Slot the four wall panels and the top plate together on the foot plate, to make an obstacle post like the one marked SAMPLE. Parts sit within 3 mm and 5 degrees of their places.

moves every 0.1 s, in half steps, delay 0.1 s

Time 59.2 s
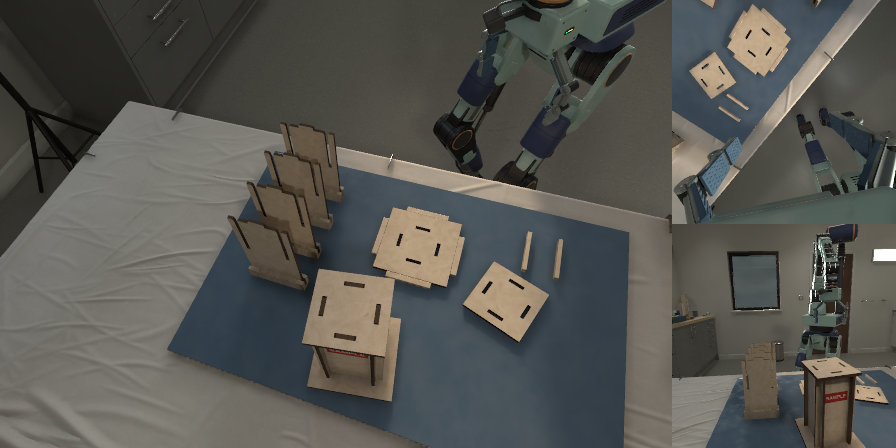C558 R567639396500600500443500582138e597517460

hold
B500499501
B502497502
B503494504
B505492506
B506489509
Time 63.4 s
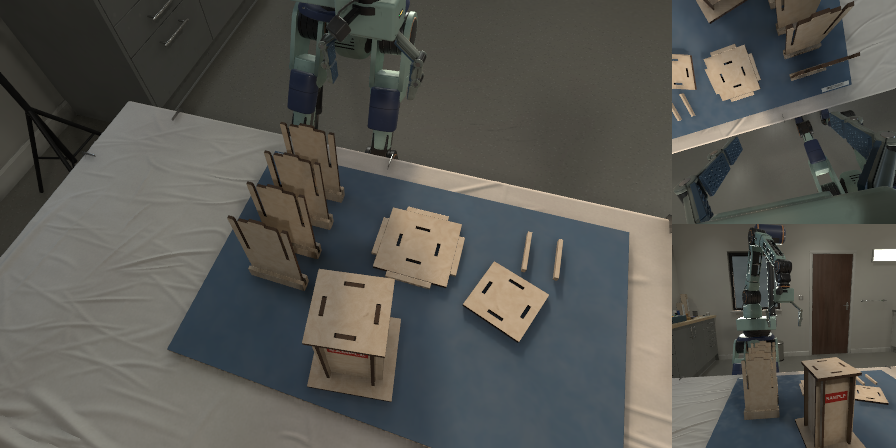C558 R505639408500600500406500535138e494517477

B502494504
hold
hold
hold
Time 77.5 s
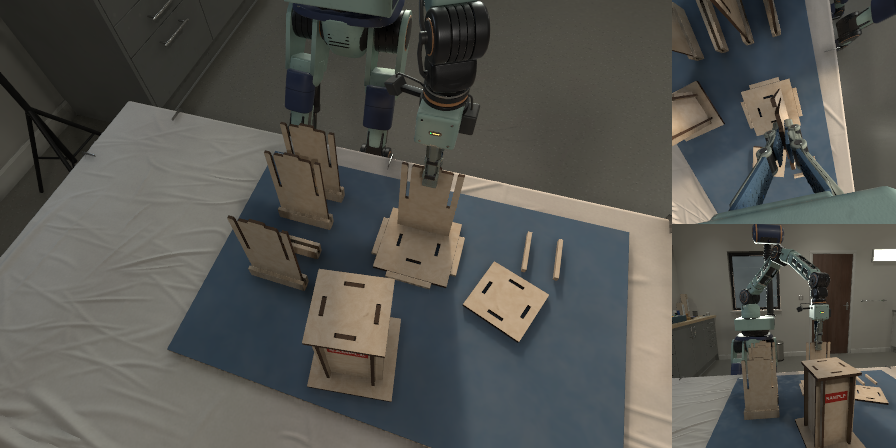C558 R529658370500600500532500595005e519547448

hold
hold
hold
hold
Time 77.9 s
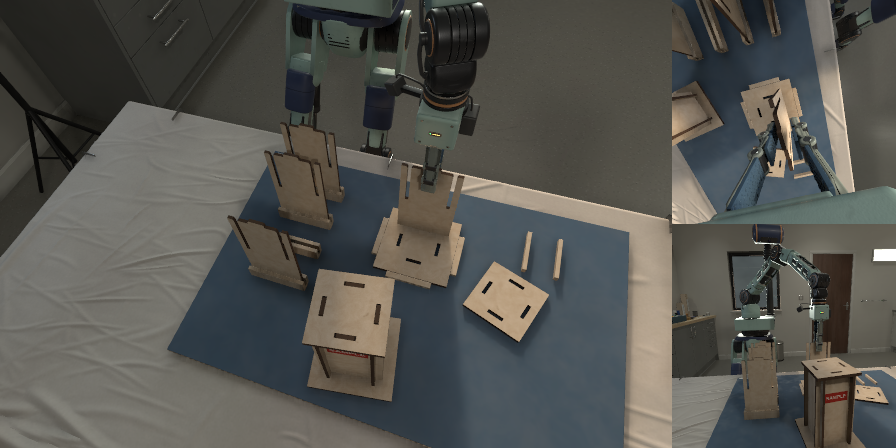C558 R529659370500600500532500595024e519547448

hold
R500492500
R500480500
R500468500
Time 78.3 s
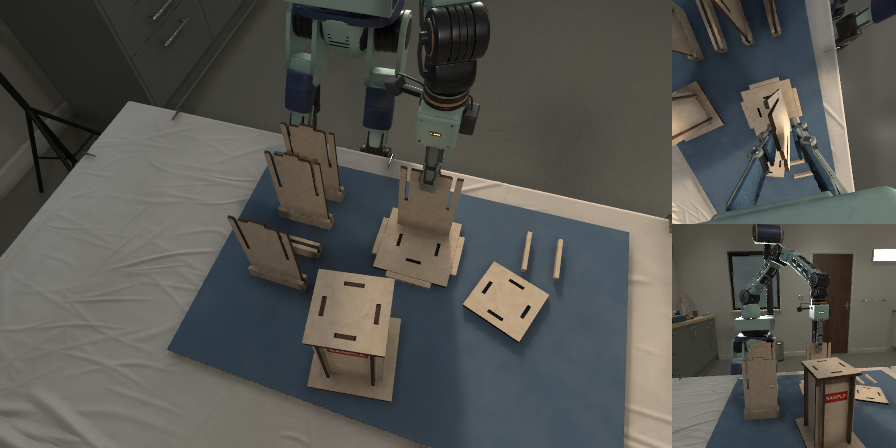C558 R529658370500600500532500595024e518546448

R500462500
R500462500
R500462500
R500468500
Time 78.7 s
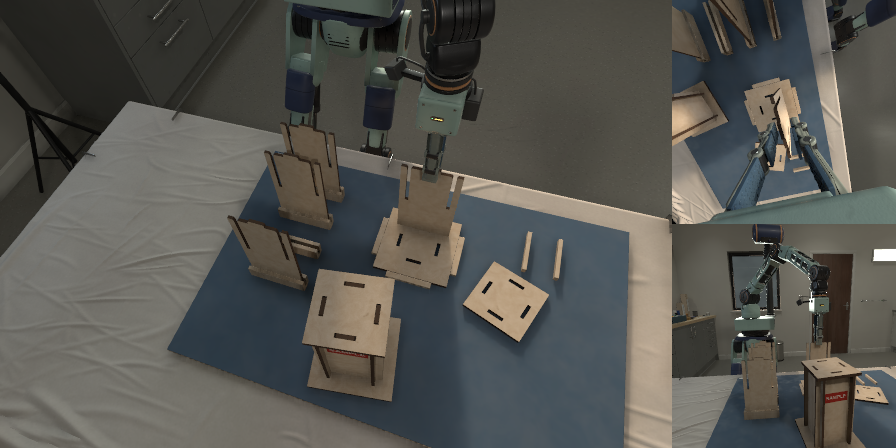C558 R529649370500600499532501595024e517542451

R500478500
R500488500
hold
hold
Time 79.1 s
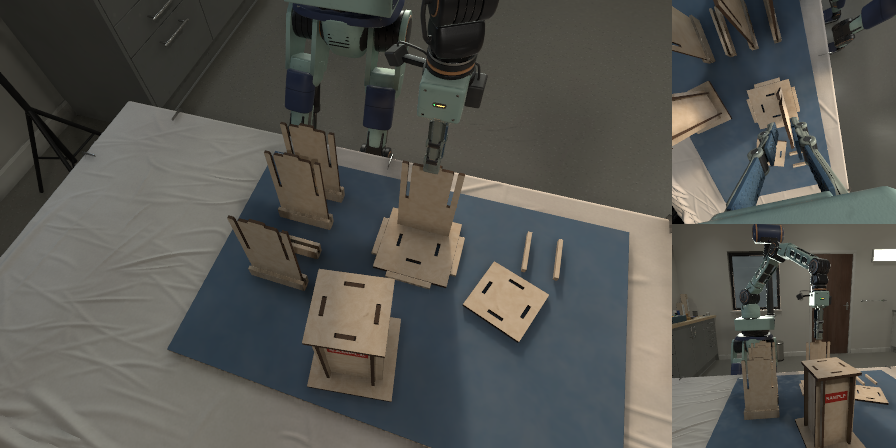C558 R529645371500600499532501595024e517541452

hold
hold
R483496496
R465492493
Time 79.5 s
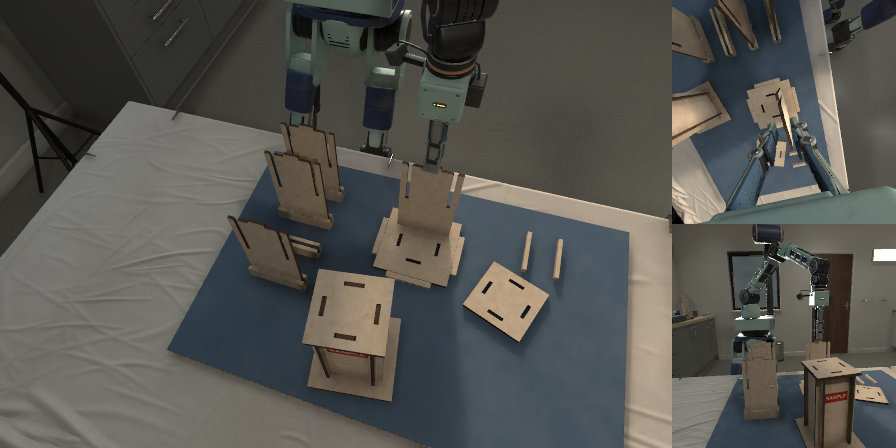C558 R529645370500600500532500595024e517541452

R443488488
R428488485
R419490481
R421492480
